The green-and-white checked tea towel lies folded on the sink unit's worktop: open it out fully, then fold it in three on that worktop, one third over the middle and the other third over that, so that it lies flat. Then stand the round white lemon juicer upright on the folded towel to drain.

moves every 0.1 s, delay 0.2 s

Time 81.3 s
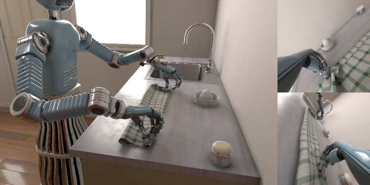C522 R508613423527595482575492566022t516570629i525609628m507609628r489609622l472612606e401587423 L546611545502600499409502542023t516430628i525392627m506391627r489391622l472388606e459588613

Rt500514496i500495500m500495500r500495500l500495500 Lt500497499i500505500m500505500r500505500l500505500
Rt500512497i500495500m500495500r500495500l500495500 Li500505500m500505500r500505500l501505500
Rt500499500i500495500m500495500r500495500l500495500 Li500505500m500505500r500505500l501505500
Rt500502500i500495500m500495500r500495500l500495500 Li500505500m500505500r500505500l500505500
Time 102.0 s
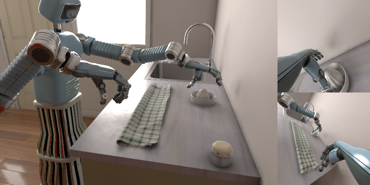C522 R476571405503600502589497545026t516568626i525610628m507611628r489611622l473613606e387570407 L582597507504600501400504491108t516491619i525330618m507330618r488329613l472333590e486569552

R500501501e502503499 L500501500e502505500
Le501504500
hold
hold
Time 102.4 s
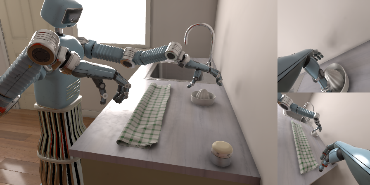C522 R476571406503600502589497545026t516568626i525610628m507611628r489611622l473613606e388571406 L582597507504600501400504491108t516491619i525330618m507330618r488329613l472333590e487571553

R499500501 L499500501
hold
L500502501
L499508501499497501500
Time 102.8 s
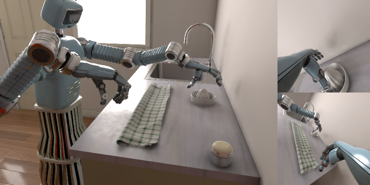C522 R476571406503600502589497545026t516568626i525610628m507611628r489611622l473613606e388571406 L582597507504600501400504491108t516491619i525330618m507330618r488329613l472333590e487571552

L499515500499493501500
L498520499500492501500
L498522500500493501500
L497521500
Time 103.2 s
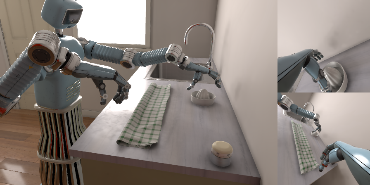C522 R476571406503600502589497545026t516568626i525610628m507611628r489611622l473613606e388571406 L582602507502600500401502484108t516491619i525330618m507330618r488329613l472333590e485572549

L497519500500499500500
L497515500
L498510500
R499499500 L499505500
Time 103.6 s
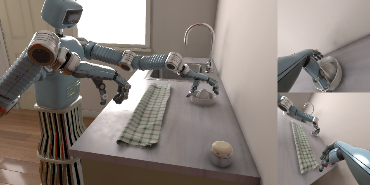C522 R476571406503600502589497545026t516568626i525610628m507611628r489611622l473613606e388571406 L581611507502600500402501479108t516491619i525330618m507330618r488329613l472333590e484576548

hold
hold
Lt500495503i500506504m500506504r500506504l500504505
Lt500490507i500512508m500512508r500512508l501509510
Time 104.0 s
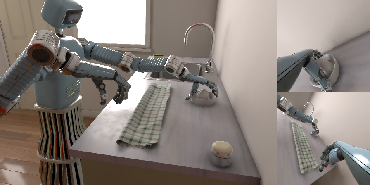C522 R476571405503600502589497545026t516568626i525610628m507611628r489611622l473613606e388571406 L581613507502600500402502479108t516491619i525330618m507330618r488329613l472333590e484576548

Lt500489507i500512508m500512508r500512508
Lt500489504i500498499m500512505r500512505l500508508
L499501501t499501500i499502501m500501500r500504502l500503503
Lt500496501i499507503m500502500
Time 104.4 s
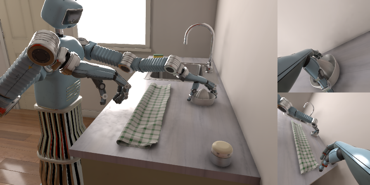C522 R476571405503600502589497545026t516568626i525610628m507611628r489611622l473613606e388571406 L581613507502600500402502479108t516480626i525337623m507340625r489343621l472342601e484576548

Lt500490502i499512505m500504500
Lt499490502i500512505m500506501r500503501
Lt500488503i500511505l500501501
Lm500506502
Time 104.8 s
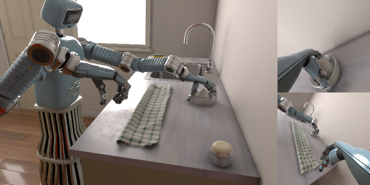C522 R475571405503600502589497545026t516568626i525610628m507611628r489611622l473613606e388571406 L580613507502600500402501480108t516479626i525338623m507339624r489344622l472343602e484577549

L500501500i499512505m500507502
hold
L500502500
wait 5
L498497501
L497492501
L497484501
